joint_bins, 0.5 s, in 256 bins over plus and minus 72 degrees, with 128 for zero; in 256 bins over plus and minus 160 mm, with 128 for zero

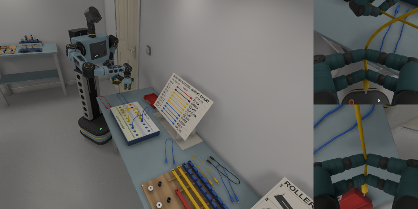R joints 75 21 -86 86 81 -83 -57, 472 -23 73, -4 10 -99, -52 85 11, 0, tips 19 -6 108, 19 6 108, -19 6 108, -19 -6 108. L joints -16 2 -55 128 -45 -79 129, 364 -4 79, 75 -6 -66, -6 -100 1, 0, tips 19 4 109, 19 -6 109, -19 -7 108, -19 6 108. Torso joints 692. Base. Camera 1306 -1070 862, -36 73 -58, 86 50 9

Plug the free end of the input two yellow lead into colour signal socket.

112 153 149 119 165 141 137 1 128 132 124 128 123 122 128 123 122 128 133 122 144 129 131 124 138 147 124 0 128 125 125 128 132 123 128 133 123 128 124 123 128 128 128 128
